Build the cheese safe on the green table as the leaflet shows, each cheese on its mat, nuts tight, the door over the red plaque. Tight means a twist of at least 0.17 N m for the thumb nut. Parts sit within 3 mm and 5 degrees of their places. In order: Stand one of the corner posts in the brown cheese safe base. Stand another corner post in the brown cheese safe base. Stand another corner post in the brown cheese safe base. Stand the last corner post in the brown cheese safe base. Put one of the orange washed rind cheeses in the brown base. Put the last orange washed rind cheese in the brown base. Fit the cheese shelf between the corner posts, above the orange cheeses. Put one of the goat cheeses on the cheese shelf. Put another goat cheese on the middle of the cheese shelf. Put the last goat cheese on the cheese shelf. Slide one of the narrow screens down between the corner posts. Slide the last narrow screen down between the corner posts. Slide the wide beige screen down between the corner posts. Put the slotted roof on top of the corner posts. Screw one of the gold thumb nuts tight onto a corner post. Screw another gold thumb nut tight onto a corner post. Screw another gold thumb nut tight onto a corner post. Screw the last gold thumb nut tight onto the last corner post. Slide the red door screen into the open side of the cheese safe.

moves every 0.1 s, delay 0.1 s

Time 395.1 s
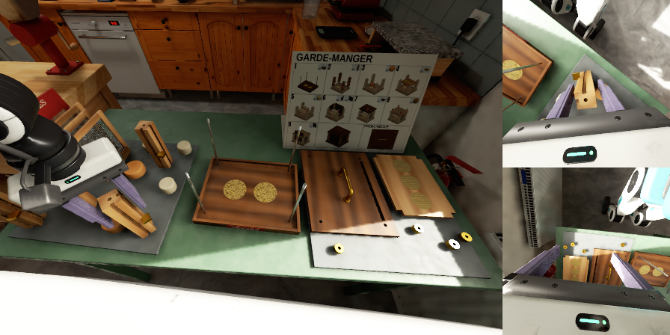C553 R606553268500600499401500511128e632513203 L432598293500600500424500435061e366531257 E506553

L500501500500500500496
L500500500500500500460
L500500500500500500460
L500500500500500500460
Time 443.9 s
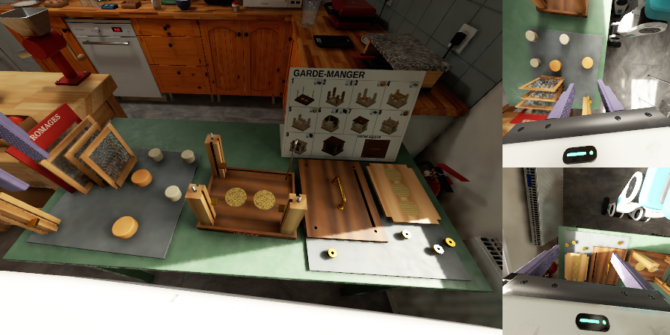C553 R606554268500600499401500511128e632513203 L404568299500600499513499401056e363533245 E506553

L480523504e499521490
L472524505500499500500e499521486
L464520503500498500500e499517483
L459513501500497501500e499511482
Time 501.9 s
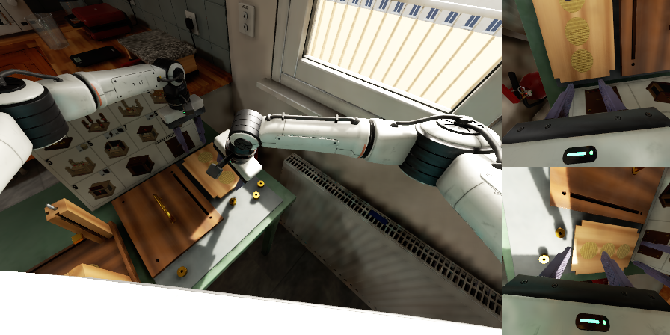C553 R484623335476594524435466569076e570551295 L449627372501600498427499432061e417542307 E506553

R500500501500500500506
hold
R500500500
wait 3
R500501500 L500503501
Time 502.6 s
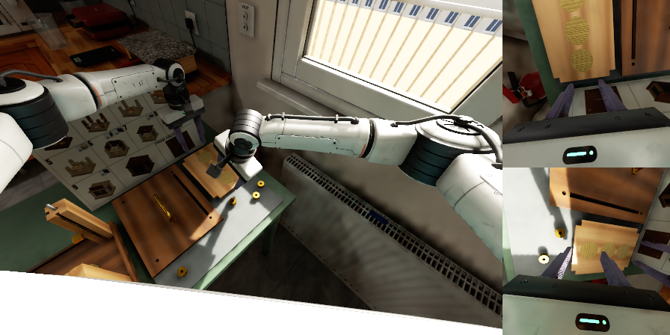C553 R484623335476594524435466569072e570551295 L449627372501600498427499432061e417542307 E506553

R500503500 L499505501
R500505500 L499507501
R500506500 L499508501
R500506501 L500509500
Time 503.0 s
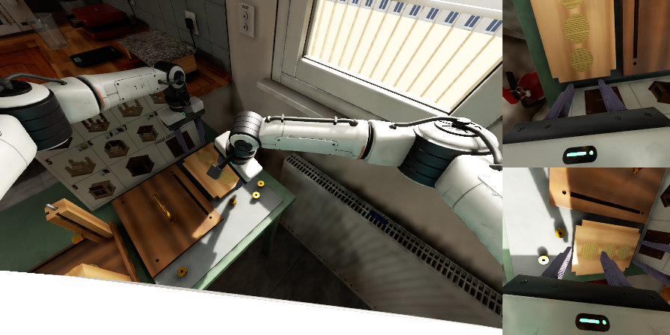C553 R484625336476594524435466569072e570552295 L449630372501600498427500432061e418544307 E506553

R500506501 L500509500
R500506500501500501500 L501508500
R501507500 L501506499
R501505500500501500500 L502503498
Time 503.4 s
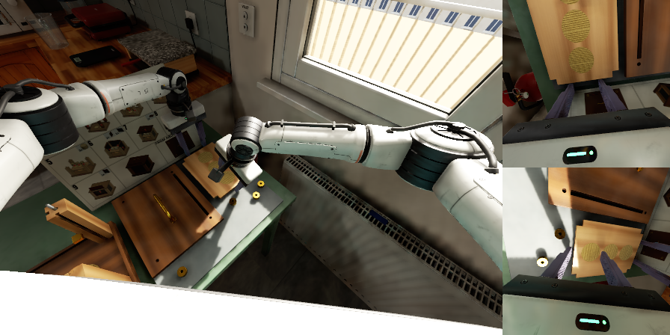C553 R484628336476594525436465568072e570553295 L449633372501600498427499432061e419546307 E506553

R500504500 L502501498
R499502500500500500500
hold
R500500500 L500500500
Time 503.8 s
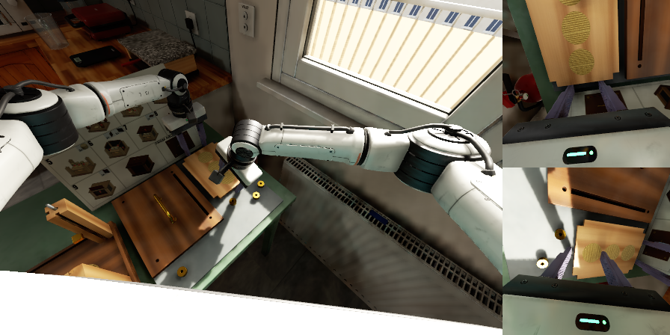C553 R484629336476594525436465569072e570554295 L450633371501600498427499432061e419546307 E506553

hold
hold
hold
R500500500500500500497
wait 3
R500500500500500500497
R500500500500500500497
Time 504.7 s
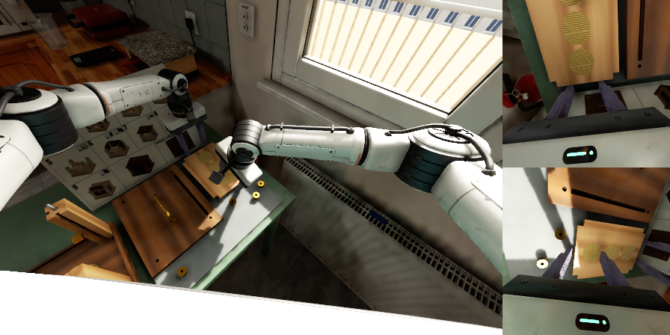C553 R484629336476594525436465569068e570554295 L450633371501600498427499432061e419546307 E506553

R500500500500500500497
R500500500500500500497
R500500500500500500497
R500500500500500500497
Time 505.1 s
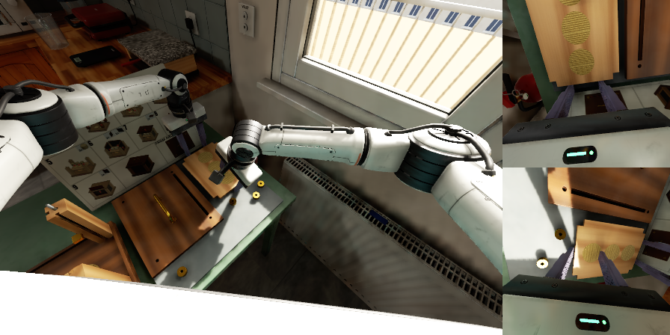C553 R484629336476594525436465569062e570554295 L450633371501600498427499432061e419546307 E506553

R500500500500500500497
R500500500500500500497
R500500500500500500497
R500499500500500500497
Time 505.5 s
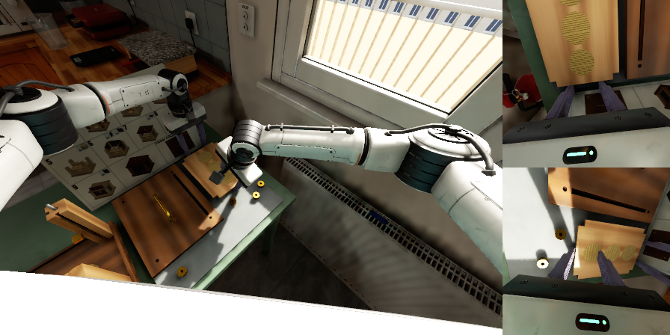C553 R484629336476594525436466569056e570554295 L449633371501600498427500432061e419546307 E506553

R499499500500500500497
R499499501500500500497
R499499501500500500497
R499499501501500501497
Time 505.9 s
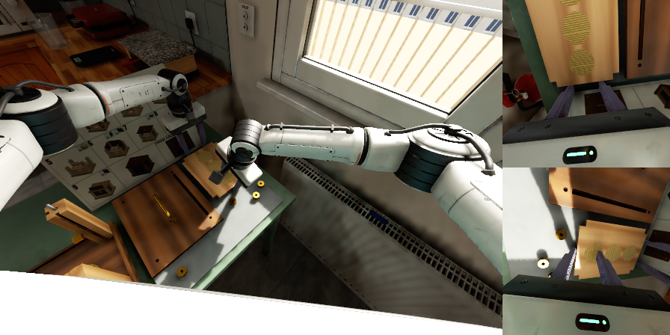C553 R485629335477594524436467569051e570554295 L449633372501600498427499432061e419546307 E506553

R499499501501500501497
R499499502501500501497
R498499502500500500497
R498499502500500500497
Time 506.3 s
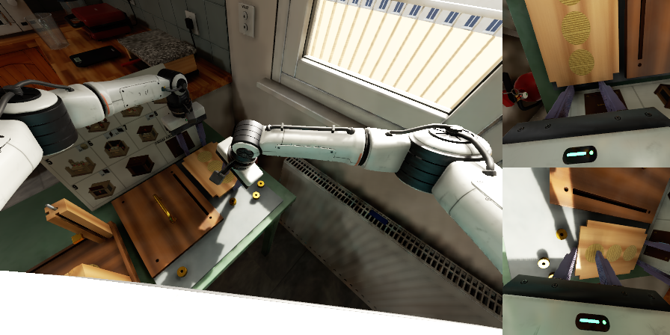C553 R485629335477594524436467569046e570554295 L449633372501600499427499431061e419546307 E506553

R498499502501500501497
hold
R498498502501500501497
R498498502 L503500497499500499500
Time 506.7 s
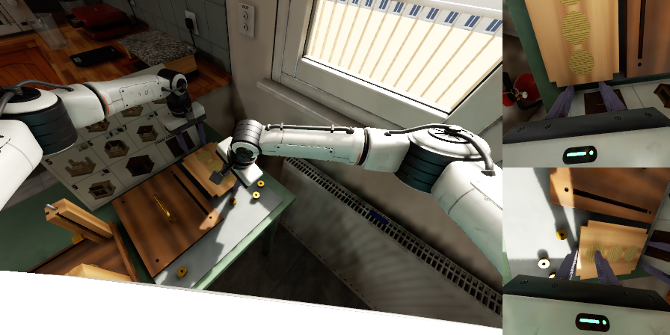C553 R485629335477594523436467569041e570554295 L449633372500600499427499431061e419546307 E506553

R497498503501500501497 L504500497
hold
R497498503502500501497
hold
